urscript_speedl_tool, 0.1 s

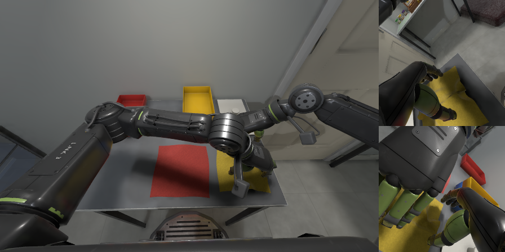R 182 426 281, 1 100 7, -100 0 3, 83, tips 15 -1 124, 21 95 126, 4 99 125, -13 99 122, -28 99 105. L 178 429 169, 0 100 6, -100 0 3, 84, tips 16 2 125, 21 -95 127, 4 -99 125, -13 -100 122, -28 -100 105. Base. Camera 489, 0 77 64, 100 0 0

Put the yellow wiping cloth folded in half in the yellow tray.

speedl(in_tool([0.001, -0.007, 0.066, 0.00, 0.00, 0.07]), a=5) # right
rq_move(84) # right
set_thumb([-0.004, 0.052, 0.003]) # right
set_index([-0.001, -0.050, 0.004]) # right
set_middle([0.000, -0.052, 0.000]) # right
set_ring([0.000, -0.049, 0.000]) # right
set_little([-0.001, -0.051, 0.010]) # right
speedl(in_tool([0.007, -0.001, 0.061, 0.00, 0.01, 0.03]), a=5) # left
rq_move(76) # left
set_thumb([-0.004, -0.045, 0.002]) # left
set_index([-0.002, 0.046, 0.001]) # left
set_middle([0.000, 0.047, 0.000]) # left
set_ring([0.000, 0.047, 0.000]) # left
set_little([0.004, 0.039, 0.009]) # left
set_base([0.000, 0.000, 0.00])
